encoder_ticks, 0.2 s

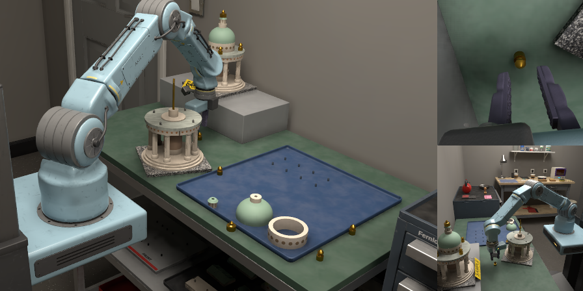R joints -24 57 -3 74 -11 57 80, 640 246 56, 0 1 -100, -97 -25 0, 28. Torso joints 530. Camera -429 -1001 729, 61 67 -42, 75 -66 5
1773,2694,2019,2894,1918,2697,2961,28,530

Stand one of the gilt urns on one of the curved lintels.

1770,2715,2019,2897,1928,2669,2971,28,530
